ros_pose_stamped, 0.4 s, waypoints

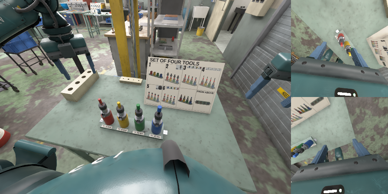R 388 -299 1091, -1 0 -100, -17 -98 0, 80. L 389 329 1096, 0 0 -100, 64 -76 0, 80. Base. Head 12 46. Camera 108 16 1313, 68 14 -72, 21 -98 0
right_pose: {position: {x: 0.3884, y: -0.2985, z: 1.0911}, orientation: {x: -0.996, y: 0.088, z: 0.003, w: 0.002}}
right_gripper: {position: 0.0799}
left_pose: {position: {x: 0.3891, y: 0.3291, z: 1.0963}, orientation: {x: -0.939, y: -0.343, z: -0.001, w: 0.001}}
left_gripper: {position: 0.0799}
base: {forward: 0.0000, left: 0.0000, turn_left: 0.000}
head: {pan: 0.208, tilt: 0.801}

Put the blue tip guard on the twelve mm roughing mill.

right_pose: {position: {x: 0.3907, y: -0.3244, z: 1.0979}, orientation: {x: -0.996, y: 0.088, z: 0.003, w: -0.001}}
left_pose: {position: {x: 0.3889, y: 0.3291, z: 1.0963}, orientation: {x: -0.939, y: -0.343, z: -0.001, w: 0.001}}
base: {forward: -0.0001, left: 0.0002, turn_left: 0.000}
head: {pan: 0.206, tilt: 0.800}
